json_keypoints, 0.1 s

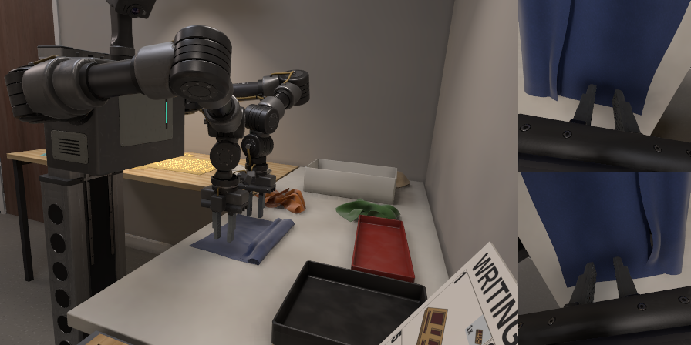R 392 -37 812, 0 0 -100, 100 0 0, 27. L 393 164 812, 1 0 -100, -100 1 -1, 26. Base. Camera 765 -765 1161, -36 91 -22, 93 38 5
{"right": {"points": [391.7, -36.9, 932.1, 368.6, -36.6, 812.0, 415.5, -36.7, 812.2]}, "left": {"points": [392.0, 163.8, 931.8, 370.3, 164.5, 811.6, 416.2, 164.2, 812.1]}, "base": [0.0, 0.0, 0.000]}

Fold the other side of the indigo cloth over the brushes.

{"right": {"points": [363.0, -37.3, 929.9, 339.0, -37.2, 809.9, 387.3, -37.3, 809.9]}, "left": {"points": [364.8, 164.6, 929.8, 341.7, 164.9, 809.6, 389.2, 164.4, 809.9]}}
